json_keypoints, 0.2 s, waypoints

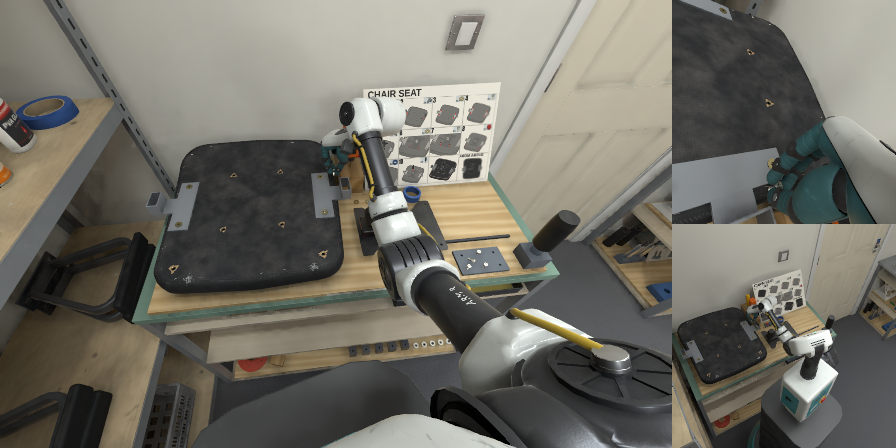R 639 -231 170, 6 3 -100, 83 56 7, 1, tips 15 37 125, 24 52 125, 6 55 125, -10 42 59, -22 40 54. Base. Head -20 50. Camera 74 -30 677, 59 -22 -78, -34 -94 0
{"arm": {"points": [631.8, -235.1, 289.4, 629.9, -236.9, 168.9, 647.3, -225.2, 170.3], "thumb": [14.7, 37.1, 124.7], "index": [23.7, 51.8, 125.0], "middle": [6.1, 54.5, 125.4], "ring": [-9.7, 41.6, 59.3], "little": [-21.8, 40.0, 53.8]}, "base": [0.0, 0.0, 0.000], "head": [-0.348, 0.873]}

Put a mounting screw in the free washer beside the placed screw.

{"arm": {"points": [631.9, -235.1, 289.1, 630.5, -236.5, 168.7, 647.1, -225.4, 170.1], "thumb": [14.8, 43.5, 122.9], "index": [23.3, 50.1, 124.3], "middle": [5.9, 50.4, 123.4], "ring": [-9.7, 41.7, 59.2], "little": [-20.9, 40.2, 54.6]}, "base": [0.3, 0.3, 0.050]}
